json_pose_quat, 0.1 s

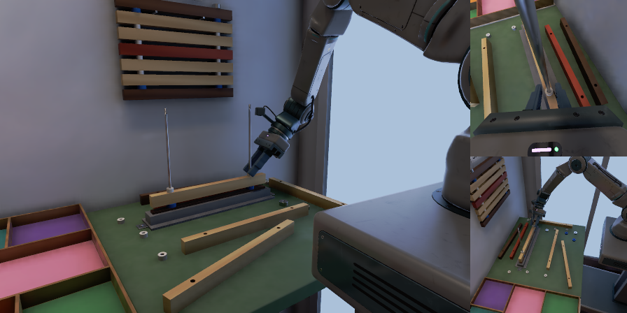R 638 34 89, 10 66 -74, 99 -15 0, 27. Base. Camera -103 461 315, 87 -45 -21, -46 -89 -1
{"arm": {"position": [0.638, 0.034, 0.089], "rotation": [0.232, -0.709, -0.607, -0.272], "gripper": 0.027}, "base": [0.000, 0.000, 0.000]}

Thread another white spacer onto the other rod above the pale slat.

{"arm": {"gripper": 0.038}, "base": [0.000, 0.000, -0.001]}
